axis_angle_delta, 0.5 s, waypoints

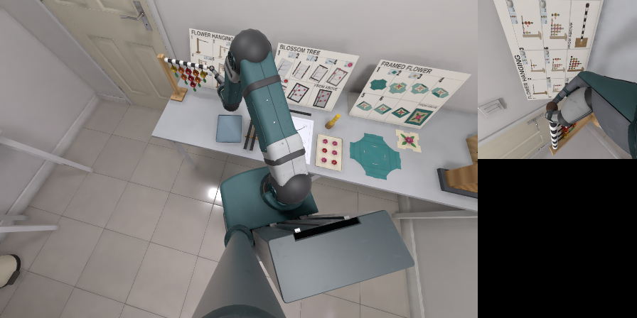R 723 128 244, 82 43 38, 52 -26 -81, 10, tips 16 28 124, 15 61 126, 7 45 64. Base. Camera -6 160 836, 35 -8 -93, -22 -97 0

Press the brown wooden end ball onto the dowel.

position: 0.6 1.2 0.0; rotation: 0.16 -0.27 0.95 1.1; gripper: 0.0; thumb: 0.0 0.8 -0.2; index: 0.1 -0.8 -0.2; middle: 0.0 0.0 0.0
base: 0.0 0.0 0.0
